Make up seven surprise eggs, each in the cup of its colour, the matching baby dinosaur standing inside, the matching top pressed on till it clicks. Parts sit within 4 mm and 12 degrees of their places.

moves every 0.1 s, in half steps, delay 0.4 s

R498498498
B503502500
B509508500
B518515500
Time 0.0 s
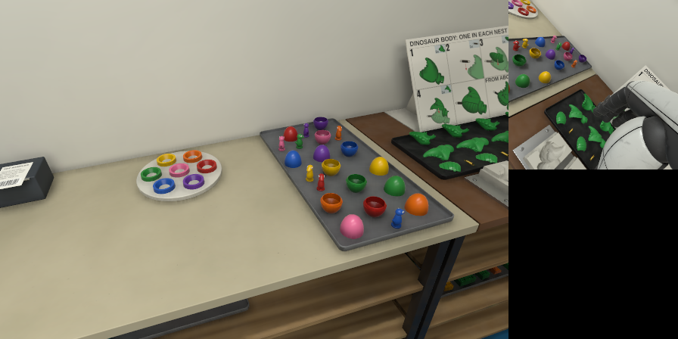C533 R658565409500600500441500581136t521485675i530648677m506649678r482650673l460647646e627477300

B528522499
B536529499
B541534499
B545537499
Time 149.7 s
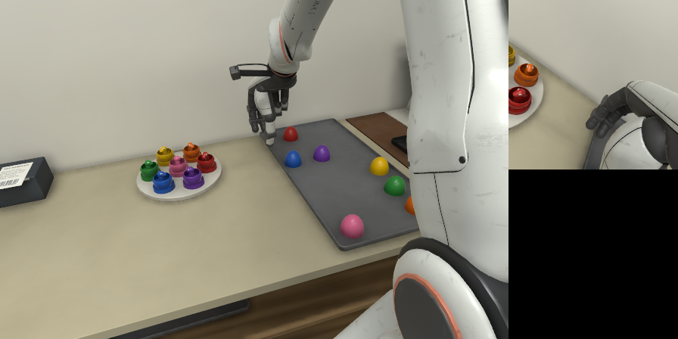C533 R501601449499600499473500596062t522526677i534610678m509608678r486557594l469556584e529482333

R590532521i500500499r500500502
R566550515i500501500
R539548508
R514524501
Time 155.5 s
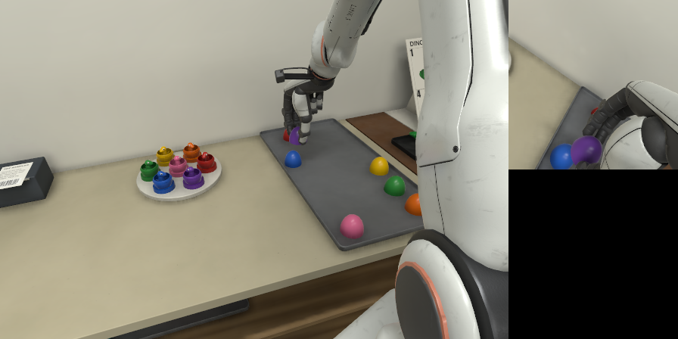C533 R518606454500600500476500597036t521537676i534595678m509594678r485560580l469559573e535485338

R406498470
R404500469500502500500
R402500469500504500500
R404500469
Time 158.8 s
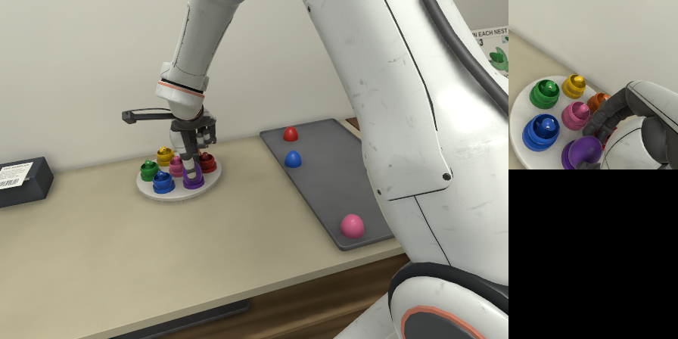C533 R449615432500600500482500598036t521536676i534595678m509594678r485560580l469559573e505488333

R500478500
R502488498
hold
hold
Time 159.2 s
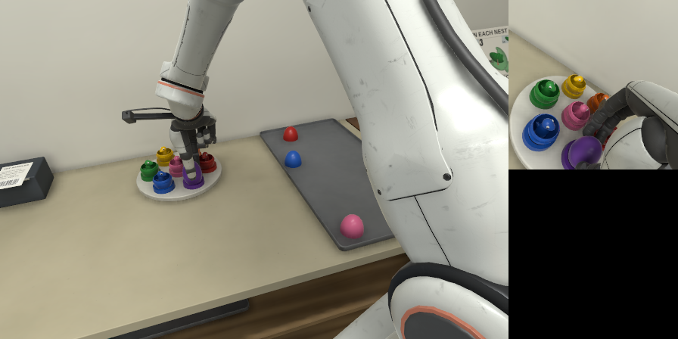C533 R449615432500600500482500598037t521536676i534594678m509594678r485560580l469559573e505488332

hold
hold
hold
R502500498
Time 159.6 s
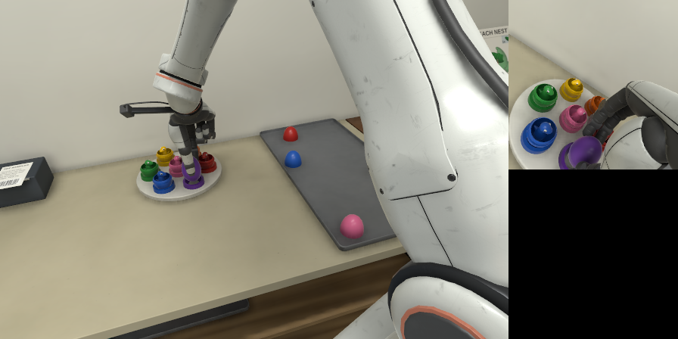C533 R449612432500600500482500598037t521536676i534594678m509594678r485560580l469559573e506487331

hold
hold
R502498500
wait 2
R500508498
R498516498
R498512498
hold
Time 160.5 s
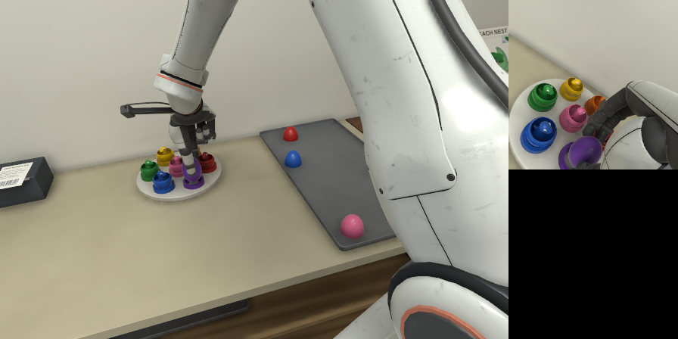C533 R449612433500600500482500598037t521536676i534594678m509594678r485560580l469559573e506487331

R500498498500500500500
hold
hold
hold
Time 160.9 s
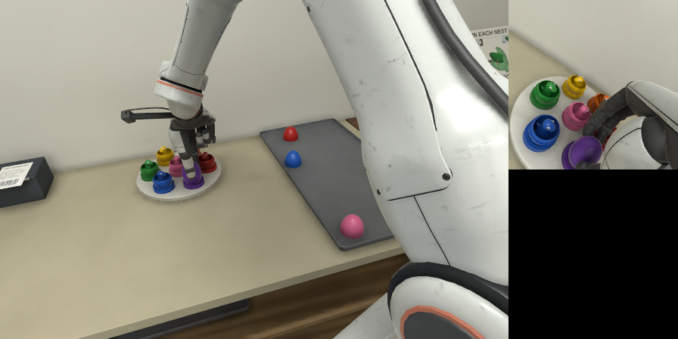C533 R449615432500600500482500598037t521536676i534594678m509594678r485560580l469559573e505488332

R502496498t501510498i500495499m500496499
Rt500503500i500498500m500499500
R502496500t500499500i500501500m500501500
R502496500t500499500i499501500m500501500
R502494498t500498500i499502500m500502500
R504488499t500498500i500502500m500502500
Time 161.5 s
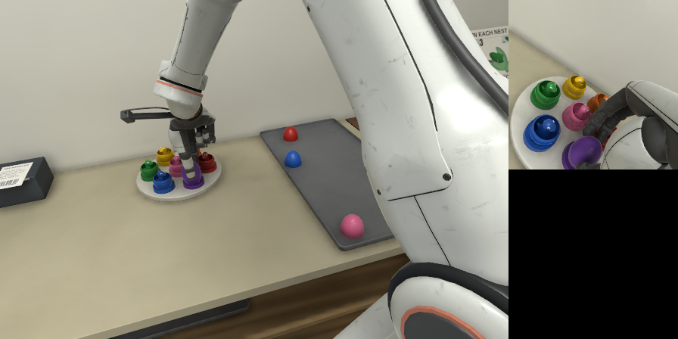C533 R449615432500600500482500598037t521536676i534595678m509594678r485560580l469559573e505488332

R516474503500498500500t500495500i500507500m500506500r500499502l500499502
R533466508500496500500t500494500i500508500m500508500r500498506l500499504
R566474517500496500500t500496500r500499505l500498504
R595486526500494500500r500498509l501498507
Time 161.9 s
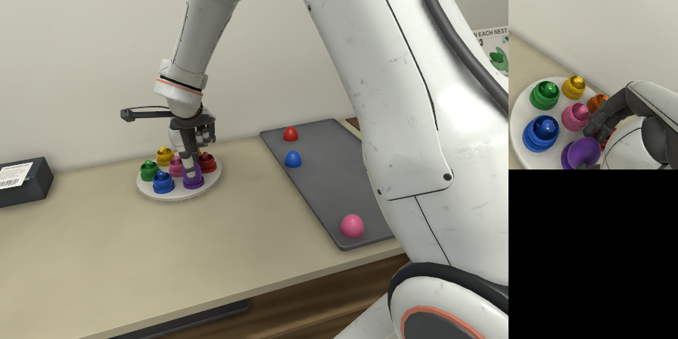C533 R449614432500600500482500598041t521534677i533597679m509596678r485560580l469559573e505487332

R606496533500492500500
R603498534500492500500r500499506l500501504
R596500531500494500500r500500503l501500502
R590500531500494500500l501500502
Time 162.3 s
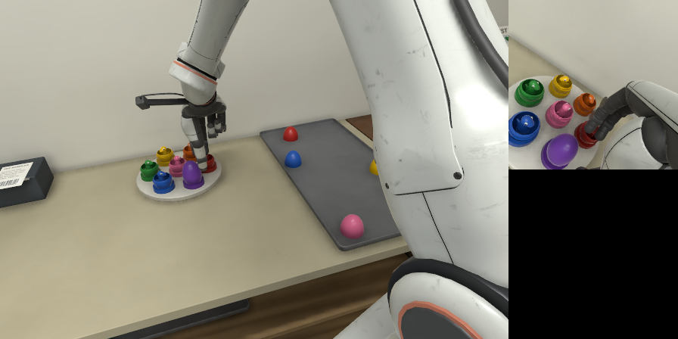C533 R459609435500600500480500598055t521528677i533605679m509604678r486559585l469557577e510484330

R584498530500494500500
R582498528500494500500l500499501
R586498527500494500500
R597500525500494500500l501499501
